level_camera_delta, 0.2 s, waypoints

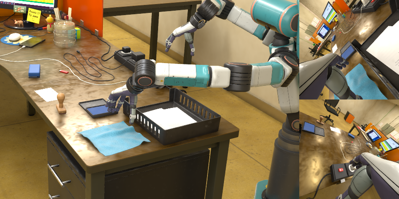R 168 687 2068, 0 100 0, -96 0 26, 93, tips 15 -10 122, 21 103 119, 4 105 123, -13 105 119, -28 101 98. L -51 793 1627, -12 99 -10, 55 -2 -83, 93, tips 15 8 122, 21 -102 119, 4 -103 123, -13 -104 119, -28 -101 99. Camera 858, 2 41 91, 100 -5 0

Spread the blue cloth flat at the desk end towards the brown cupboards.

R500500499 L492496500499500501500t500500500i500501500m500500500r500500500l500500500
